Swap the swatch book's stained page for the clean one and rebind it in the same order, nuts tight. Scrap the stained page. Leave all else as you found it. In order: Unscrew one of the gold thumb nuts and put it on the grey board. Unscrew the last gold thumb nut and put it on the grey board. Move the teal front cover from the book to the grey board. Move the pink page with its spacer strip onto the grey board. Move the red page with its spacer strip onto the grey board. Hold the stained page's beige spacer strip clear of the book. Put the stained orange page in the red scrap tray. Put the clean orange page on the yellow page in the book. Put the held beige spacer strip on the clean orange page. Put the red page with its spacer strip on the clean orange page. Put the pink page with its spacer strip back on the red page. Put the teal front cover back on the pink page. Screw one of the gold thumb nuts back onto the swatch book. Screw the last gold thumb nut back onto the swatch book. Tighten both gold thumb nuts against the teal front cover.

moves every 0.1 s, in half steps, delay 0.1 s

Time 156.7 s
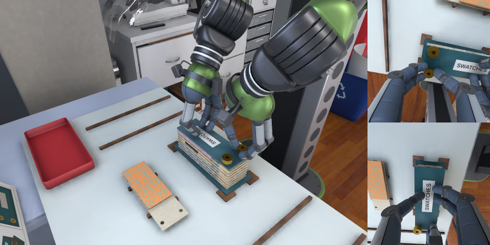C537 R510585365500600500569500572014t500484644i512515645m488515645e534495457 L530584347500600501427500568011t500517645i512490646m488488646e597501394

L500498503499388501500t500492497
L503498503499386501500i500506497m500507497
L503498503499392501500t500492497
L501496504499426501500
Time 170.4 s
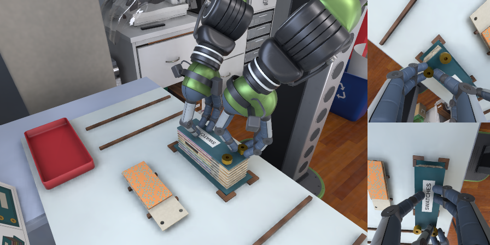C537 R510585365500600500569500572015t500484644i512515646m488516646e534495457 L530584347500600501401500514010t500516644i512490646m488489646e605501402

L500494503
L500494503499488501500
hold
hold
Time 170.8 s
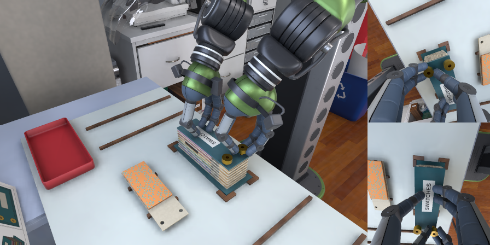C537 R510585365500600500569500572015t500484644i512515646m488516646e534495457 L530584347499600501402499481010t500516644i512489646m488489646e609501405

hold
L501498501t500494498i500504498m500505498
L501498501499508499500t500498499i500502499m500502499
L501500501499540499500t500501500i500499500m500499500
L501498501500576500500t500502500i500498500m500498500
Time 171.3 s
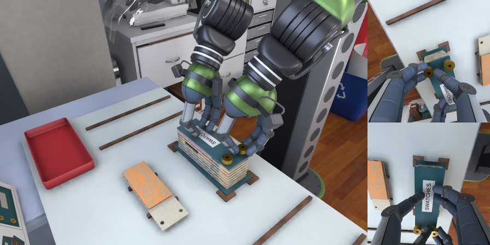C537 R510585365500600500569500572015t500484644i512515646m488516646e534495457 L530584347499600500402499482010t500517644i512489646m488489646e609501405

L499498501501602501500t500503500i500497500m500496500
L499498501501610501500t500503500i500496500m500496500
L499498501500612500500m500497500
L500500503500614500500t500501500i500497500m500497500
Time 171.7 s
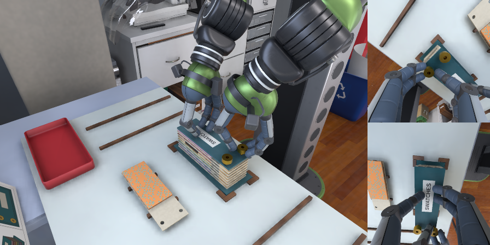C537 R510585365500600500569500572015t500484644i512515646m488516646e534495457 L530584347500600500406500534017t500520645i512486646m488486646e603501401

L501500501501614499500t500499500i500496500m500496500
L501500501501614499500i500496500m500496500
L500498503501612499500
L500498503501606499500t500500501
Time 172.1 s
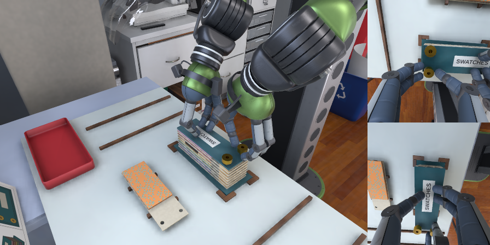C537 R510585365500600500569500572015t500484644i512515646m488516646e534495457 L530584347499600500450500587022t500521645i512482646m488482646e595501392

L500498503501574499500t500501501
hold
hold
hold
